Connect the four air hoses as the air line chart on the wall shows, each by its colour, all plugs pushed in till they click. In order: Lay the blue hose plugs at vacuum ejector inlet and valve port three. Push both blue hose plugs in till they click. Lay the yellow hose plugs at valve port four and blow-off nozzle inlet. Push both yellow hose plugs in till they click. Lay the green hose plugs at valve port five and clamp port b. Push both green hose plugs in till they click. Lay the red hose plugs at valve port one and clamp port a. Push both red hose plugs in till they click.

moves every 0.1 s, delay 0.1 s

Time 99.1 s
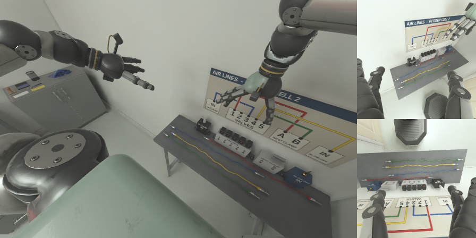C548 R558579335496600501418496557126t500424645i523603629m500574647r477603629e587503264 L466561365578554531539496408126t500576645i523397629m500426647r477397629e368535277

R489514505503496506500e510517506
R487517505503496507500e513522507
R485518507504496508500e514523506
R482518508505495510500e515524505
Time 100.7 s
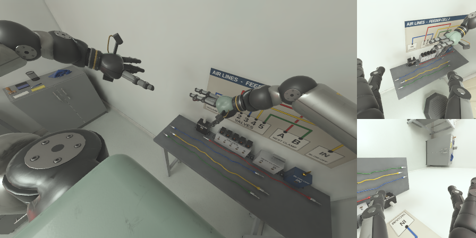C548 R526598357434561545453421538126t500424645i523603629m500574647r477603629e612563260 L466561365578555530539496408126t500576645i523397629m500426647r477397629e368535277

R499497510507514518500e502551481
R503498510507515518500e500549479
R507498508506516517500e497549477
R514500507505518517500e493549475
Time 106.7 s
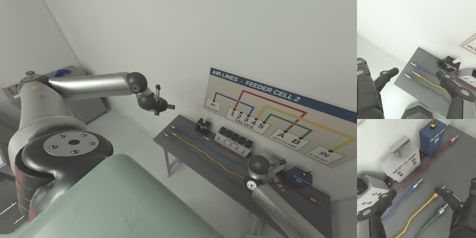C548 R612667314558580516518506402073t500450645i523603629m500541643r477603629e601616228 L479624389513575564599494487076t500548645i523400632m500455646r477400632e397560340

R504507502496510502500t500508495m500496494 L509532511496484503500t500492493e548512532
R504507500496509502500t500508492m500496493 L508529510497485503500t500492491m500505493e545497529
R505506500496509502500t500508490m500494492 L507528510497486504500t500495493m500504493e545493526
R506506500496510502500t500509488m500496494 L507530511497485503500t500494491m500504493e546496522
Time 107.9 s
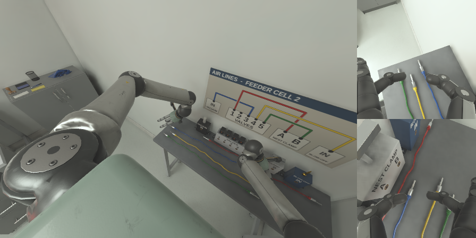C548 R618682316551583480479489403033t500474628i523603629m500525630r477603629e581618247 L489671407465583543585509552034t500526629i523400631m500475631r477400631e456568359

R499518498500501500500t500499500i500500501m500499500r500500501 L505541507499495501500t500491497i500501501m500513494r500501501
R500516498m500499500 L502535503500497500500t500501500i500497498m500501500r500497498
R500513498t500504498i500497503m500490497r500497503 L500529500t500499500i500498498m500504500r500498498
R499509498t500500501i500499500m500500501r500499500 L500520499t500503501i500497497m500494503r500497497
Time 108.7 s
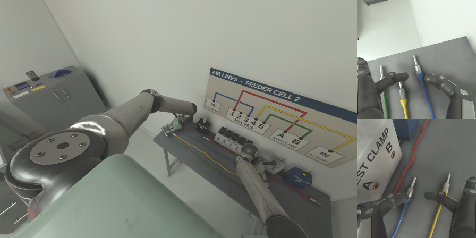C548 R618691316551583479478489403029t500476629i523600631m500522631r477600631e574620249 L490691409462583540582510556030t500524629i523400632m500477631r477400632e468582353

hold
Ri500502498r500502498
hold
hold
L500497498
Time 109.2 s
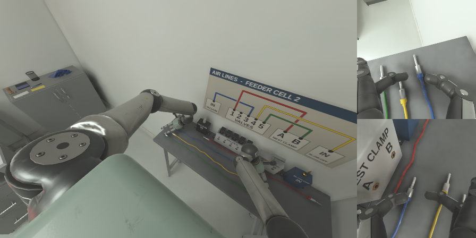C548 R618691316551583479479489403029t500475629i523603629m500523631r477603629e574620249 L490691409462583540582510556030t500525629i523400632m500477631r477400632e468582354

hold
hold
hold
R499497499500501500500
R499496500
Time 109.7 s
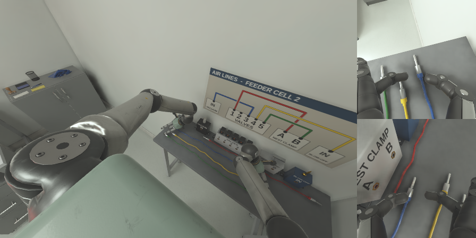C548 R618691316551583479478489403029t500475629i523603629m500523631r477603629e574620249 L490691409462583540582510556030t500525629i523400632m500477631r477400632e468581354

R499496502501502500500
R500497503
R500498502500502500500 L500498498
R500500500
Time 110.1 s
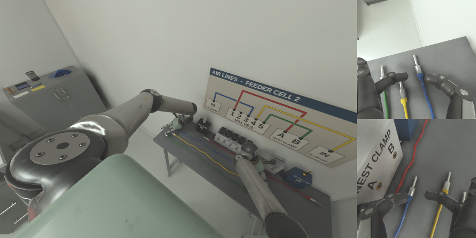C548 R618690318551583479476490403029t500475629i523603629m500523631r477603629e573619252 L490691409462583540582510556030t500525629i523400632m500477631r477400632e468581354

R499500499500501500500
hold
hold
R501502499 L499502499
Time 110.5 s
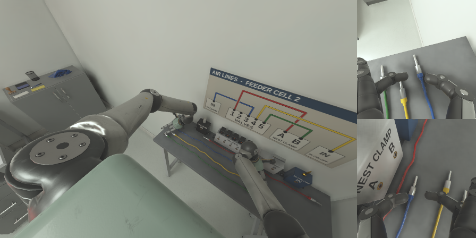C548 R617691318550583477475489404029t500475629i523603629m500523631r477603629e572618252 L490691409462583540582510556030t500525629i523400632m500477631r477400632e468581354

R502506500500499500500 L498507501
R502511501500498500500 L498511502
R502513502 L498513502
R500512500501499500500 L499512500
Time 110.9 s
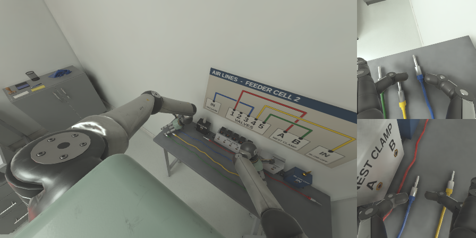C548 R618694319551583478476489404029t500475629i523603629m500523631r477603629e569618254 L490694410462583540582510556030t500525629i523400632m500477631r477400632e470585352

R500509498 L500510499
R500507497 L500506499
R500505498 L499504498r500498498
R500503499 L500502498r500498498
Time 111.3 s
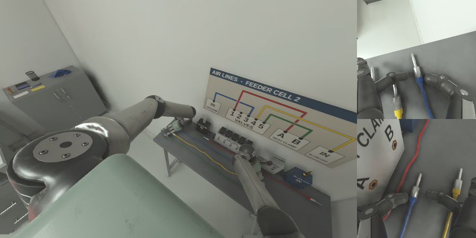C548 R618699320551583479477490403029t500476629i523603629m500523631r477603629e567618255 L489699410462583540582511556030t500525629i523400632m500477631r477398630e472587350

Lr500498498
Lr500497497
Rt500501501m500498500 Lt500498500i500497497m500502500r500499499
Rt500505501m500495500 Lt500495500m500505500
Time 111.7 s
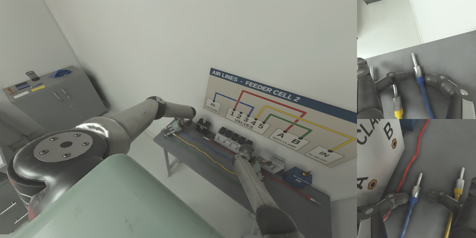C548 R619699320551584480476491403028t500476628i523603629m500523631r477603629e567618256 L489699411462583540582511556030t500524629i523400632m500477631r477397629e473588350

hold
Rt500504500m500495500 Lm500505500
Rt500504500m500495500 Lt500497501m500505500r500501500
Rm500495500 Lm500505500
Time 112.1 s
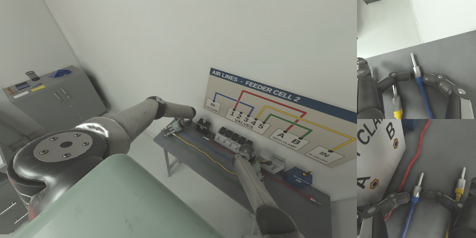C548 R619699320551584480476491403021t500479629i523603629m500517631r477603629e567618256 L490699410462583540582511556021t500520628i523401632m500482631r477397629e473588350

Rt500504500m500495500 Lt500497500m500505500
Rt500504500m500495500 Lt500497500m500505500
Rt500505500m500495500 Lt500496500m500505500
Rt500505499m500498500 Lt500500499m500501499
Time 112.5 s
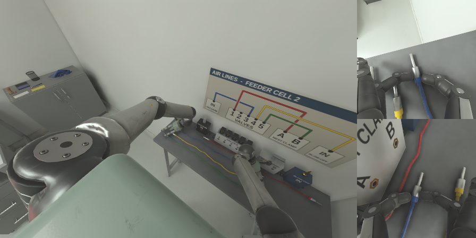C548 R618699320551584480477491403013t500481630i523603629m500512631r477603629e567618256 L489699410462583540582511556013t500518629i523401632m500487631r477398629e473588350

Rt500504498i500499501m500494497r500499501 Lt500494496i500498498m500511493r500501501
Rt500511493i500495504m500483489r500495504 Lt500488492i500501501m500520485r500504504
Rt500517489i500494505m500474480r500494505 Lt500483489i500504503m500526480r500507506
Rt500518488i500494505m500473478r500494505 Li500506505m500524482r500509507
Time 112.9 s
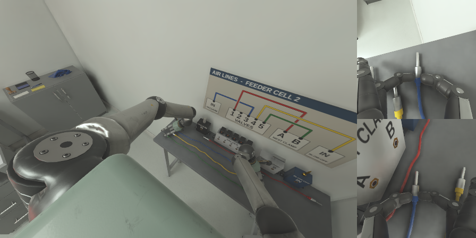C548 R618699320551584480477491403008t500484629i523600631m500509630r477600631e567618256 L489699410461583539582511556008t500516628i523402634m500490629r477398630e473588350

Rt500519488i500494505r500494505 Lt500482489i500506505m500526481r500508506
Ri500494505r500494505 Li500507505r500506505
Rt500519487i500493505m500472478r500494505 Li500504503m500527480r500507505
Ri500493504r500494505 Lt500482488
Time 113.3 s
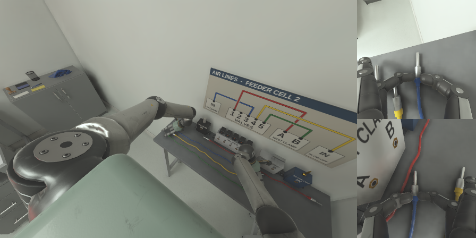C548 R618699320551584479477490403008t500484629i523594637m500509630r477597634e567618256 L490699410462583540582511556008t500515628i523410640m500490630r477403634e473588350

hold
Rt500520487i500494504m500472477r500492505
Ri500493504m500471477
hold
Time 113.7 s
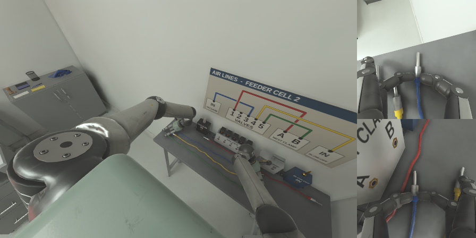C548 R618699320551584479477490403007t500484629i523587641m500509631r477595635e567617256 L490699410462583540582511556008t500515629i523411640m500490630r477405635e473588350

R501500496t500520486i500497502m500471476 L500500499
R501497496i500497501 L500497499
R501491497t500521486r500493504 L500491499i500501500m500527478r500507505
R499481497i500499500r500493504 L501480498
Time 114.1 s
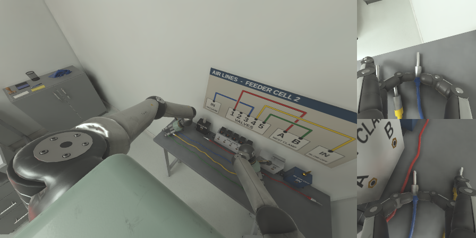C548 R618698320551584479477489403007t500484630i523581644m500509632r477592637e568618255 L490698410462583540582511556008t500515629i523410640m500490631r477406636e472586351

R496472497i500498501r500493504e514502492 L501470497501501500500t500484489i500501500m500525480r500507504
R494464497500498500500i500498501m500470475r500493504e522499491 L502462496500502500500t500486491i500505503m500521484r500506504
R495457497500496500500e530493492 L502457496500504500500t500485490i500506504m500524482r500505503
R495451496500494500500r500494503e540486491 L502452496499506500500t500483488i500506503m500526479r500505502
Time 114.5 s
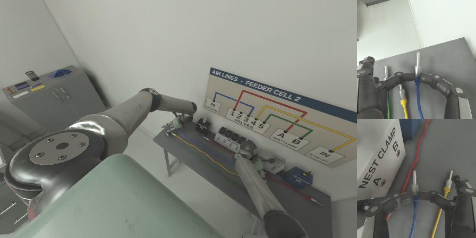C548 R616685319551584480479490403007t500485630i523579645m500509632r477583642e578618250 L491685409463583541583510554008t500515629i523414641m500490631r477414642e464576356

R494449494499492501500 L501450495499508500500t500482488i500502501m500527478r500501500
R491453494499491502500 L503452493499510500500t500480487m500529477r500501500
R488459497499490502500e529484493 L506459491499512501500i500502501r500503501e487470505
R485468503499488501500e515491495 L511468488498514501500i500502501r500504502e495471504
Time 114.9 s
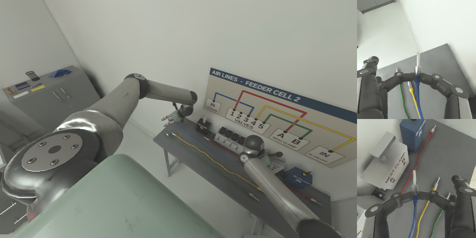C548 R612666318552584487492490401007t500485630i523578645m500509632r477579644e596610245 L492665407469584545590511542007t500515629i523417643m500490631r477417643e454562360

R482478508499486501500 L516478485498515500500t500482488m500527478r500505502
R479486511499484502500 L518487484498516500500t500486491i500503501m500523483r500506502
R476491513499483502500 L520493482498518500500t500489493i500504502m500518487r500506502
R475493512499483502500 L520494480498519500500t500491494i500503501m500516489r500503501
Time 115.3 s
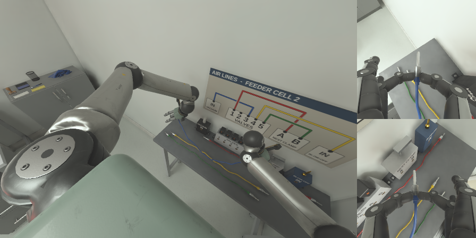C548 R604658323552585497514488402007t500485630i523578645m500509632r477579644e597609245 L499657402480585549597512519007t500515630i523421645m500490632r477424646e451556360

R476493511499483502500 L519494480498518500500r500499500
R476492511500483502500 L519493480498518500500t500490494m500518488
R476493511500483502500 L520493480498519500500m500516489r500498499
R476494511500483502500 L520493481498519500500m500518488
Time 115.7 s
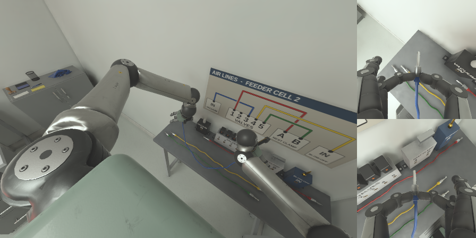C548 R594655329549587509539488409007t500485630i523578645m500509632r477579644e593612245 L508655393494586550599512491007t500515630i523423646m500490632r477424646e449554360

R476494511500483502500 L520494482498518500500r500499500
R476494511500483502500 L520493482498518500500m500516489
R477494512499484502500 L521493480498518499500
R477494512499484502500 L521493480498518499500m500518487
